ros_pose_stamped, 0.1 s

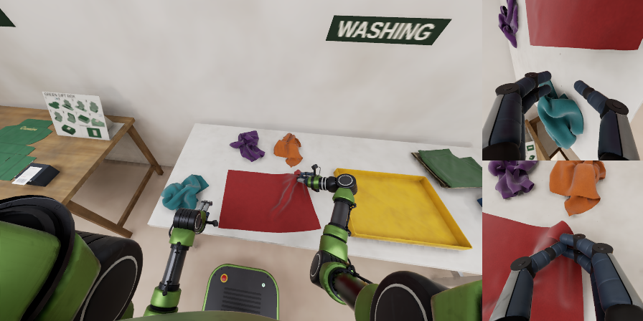R 631 -247 103, 68 29 -68, 38 -92 -1, 0, tips 0 -3 140, 12 4 144, -12 5 144. L 388 213 81, 74 -4 -67, -67 3 -74, 35, tips 0 26 145, 12 -25 146, -12 -25 146. Base. Head 8 52. Camera 107 10 862, 61 9 -79, 14 -99 0
right_pose: {position: {x: 0.6315, y: -0.2470, z: 0.1032}, orientation: {x: -0.899, y: -0.177, z: -0.393, w: 0.082}}
right_gripper: {position: 0.0000}
right_thumb: {thumb_x: 0.0000, thumb_y: -0.0027, thumb_z: 0.1400}
right_index: {index_x: 0.0115, index_y: 0.0045, index_z: 0.1439}
right_middle: {middle_x: -0.0115, middle_y: 0.0045, middle_z: 0.1436}
left_pose: {position: {x: 0.3885, y: 0.2133, z: 0.0809}, orientation: {x: -0.631, y: 0.661, z: -0.295, w: 0.278}}
left_gripper: {position: 0.0345}
left_thumb: {thumb_x: 0.0000, thumb_y: 0.0264, thumb_z: 0.1454}
left_index: {index_x: 0.0115, index_y: -0.0253, index_z: 0.1465}
left_middle: {middle_x: -0.0115, middle_y: -0.0252, middle_z: 0.1463}
base: {forward: 0.0000, left: 0.0000, turn_left: 0.000}
head: {pan: 0.140, tilt: 0.907}

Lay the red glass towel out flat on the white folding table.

right_pose: {position: {x: 0.6309, y: -0.2461, z: 0.1032}, orientation: {x: -0.890, y: -0.200, z: -0.399, w: 0.088}}
right_thumb: {thumb_x: 0.0000, thumb_y: 0.0155, thumb_z: 0.1287}
right_index: {index_x: 0.0115, index_y: -0.0128, index_z: 0.1345}
right_middle: {middle_x: -0.0115, middle_y: -0.0120, middle_z: 0.1345}
left_pose: {position: {x: 0.3883, y: 0.2135, z: 0.0810}, orientation: {x: -0.631, y: 0.661, z: -0.295, w: 0.278}}
left_thumb: {thumb_x: 0.0000, thumb_y: 0.0269, thumb_z: 0.1453}
left_index: {index_x: 0.0115, index_y: -0.0256, index_z: 0.1464}
left_middle: {middle_x: -0.0115, middle_y: -0.0258, middle_z: 0.1462}
base: {forward: 0.0002, left: 0.0001, turn_left: 0.000}
